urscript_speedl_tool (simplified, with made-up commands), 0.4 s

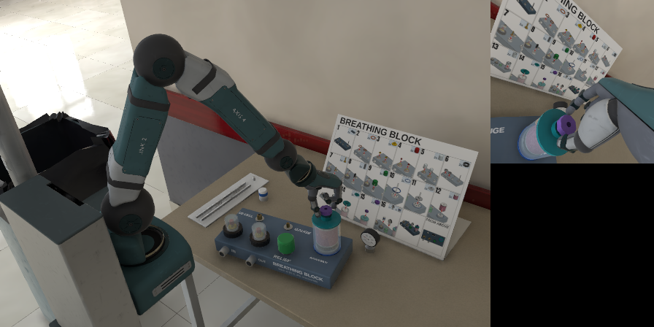R 115 814 1008, 1 100 0, 95 -1 31, 21, tips 10 22 125, 21 72 126, 7 44 70. Base. Camera 996, -6 54 84, 99 12 0

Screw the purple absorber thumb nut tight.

speedl(in_tool([0.000, 0.000, 0.000, 0.00, 0.00, 0.00]), a=5)
rq_move(254)
set_thumb([-0.003, 0.032, -0.002])
set_index([0.004, -0.031, -0.003])
set_middle([0.000, 0.000, 0.000])
set_base([0.000, 0.000, 0.000])
